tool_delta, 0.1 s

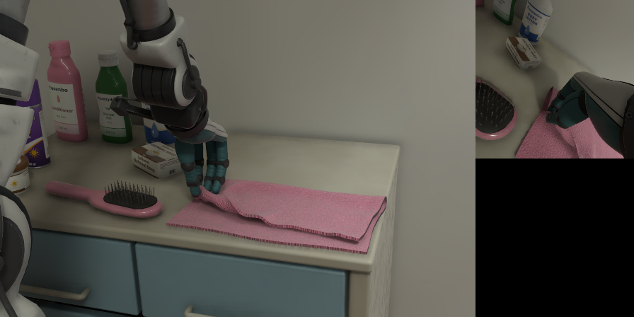R -77 434 939, 0 100 -1, 35 1 94, 0, tips 17 37 125, 21 53 126, 4 52 125, -13 47 122. Camera 1305, -1 38 92, 100 4 0

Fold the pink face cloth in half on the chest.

R504494511t502533484i498481492m501491495r500501500
